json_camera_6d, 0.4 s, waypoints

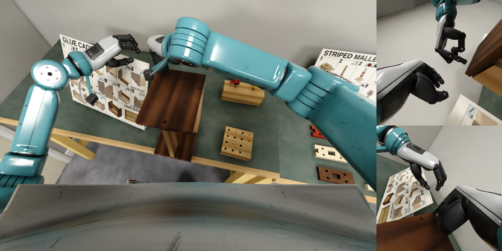R -91 -177 504, -17 30 94, -46 -87 20, 0, tips 21 45 80, 17 46 124, 6 44 74. L -175 -222 517, 42 -25 87, -62 62 48, 21, tips 15 -29 124, 21 -64 126, 4 -65 125. Base. Head 0 62. Camera 1480, 0 -47 -88
{"right": {"position": [-0.091, -0.177, 0.504], "rotation": [-0.875, 0.395, -0.281, -0.455, -0.868, 0.197], "gripper": 0.000, "thumb": [0.021, 0.045, 0.080], "index": [0.017, 0.046, 0.124], "middle": [0.006, 0.044, 0.074]}, "left": {"position": [-0.175, -0.222, 0.517], "rotation": [0.662, 0.742, -0.104, -0.619, 0.620, 0.482], "gripper": 0.021, "thumb": [0.015, -0.029, 0.124], "index": [0.021, -0.064, 0.126], "middle": [0.004, -0.065, 0.125]}, "base": [0.000, 0.000, 0.000], "head": [0.000, 1.084]}

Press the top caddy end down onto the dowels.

{"right": {"position": [-0.078, -0.133, 0.479], "rotation": [-0.875, 0.394, -0.280, -0.455, -0.868, 0.199], "gripper": 0.000, "thumb": [0.021, 0.045, 0.080], "index": [0.018, 0.047, 0.125], "middle": [0.006, 0.044, 0.074]}, "left": {"position": [-0.175, -0.222, 0.518], "rotation": [0.662, 0.742, -0.104, -0.619, 0.620, 0.481], "gripper": 0.021, "thumb": [0.015, -0.028, 0.125], "index": [0.021, -0.064, 0.126], "middle": [0.004, -0.065, 0.125]}, "base": [0.000, 0.000, 0.000], "head": [0.001, 1.083]}
